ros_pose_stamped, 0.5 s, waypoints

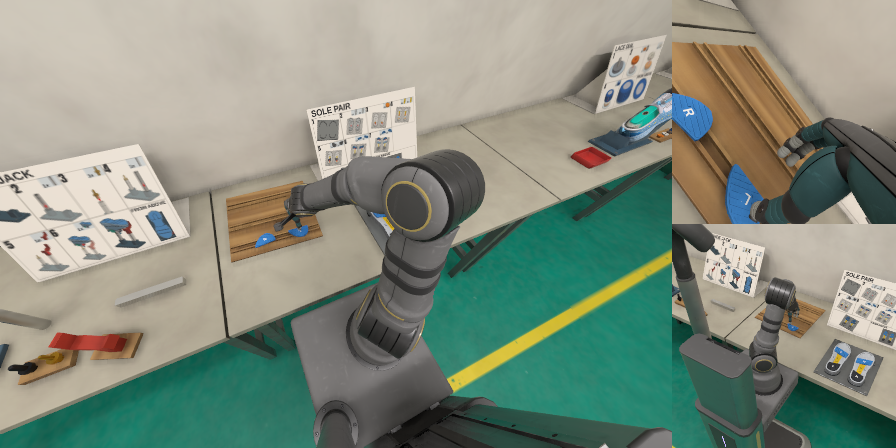R 450 85 67, -1 -1 -100, 99 10 -1, 50, tips 13 8 105, 18 71 105, 4 71 105. Base. Head -23 54. Camera 6 131 642, 54 -23 -81, -39 -92 0
pose: {position: {x: 0.4503, y: 0.0848, z: 0.0674}, orientation: {x: -0.670, y: -0.742, z: 0.008, w: 0.002}}
gripper: {position: 0.0504}
thumb: {thumb_x: 0.0130, thumb_y: 0.0076, thumb_z: 0.1048}
index: {index_x: 0.0178, index_y: 0.0706, index_z: 0.1053}
middle: {middle_x: 0.0036, middle_y: 0.0707, middle_z: 0.1052}
base: {forward: 0.0000, left: 0.0000, turn_left: 0.000}
head: {pan: -0.398, tilt: 0.951}

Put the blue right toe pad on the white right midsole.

pose: {position: {x: 0.4518, y: 0.1872, z: 0.0461}, orientation: {x: -0.673, y: -0.740, z: 0.005, w: -0.002}}
thumb: {thumb_x: 0.0131, thumb_y: 0.0077, thumb_z: 0.1048}
index: {index_x: 0.0177, index_y: 0.0703, index_z: 0.1053}
middle: {middle_x: 0.0036, middle_y: 0.0708, middle_z: 0.1053}
base: {forward: 0.0003, left: 0.0009, turn_left: 0.000}
head: {pan: -0.392, tilt: 0.950}
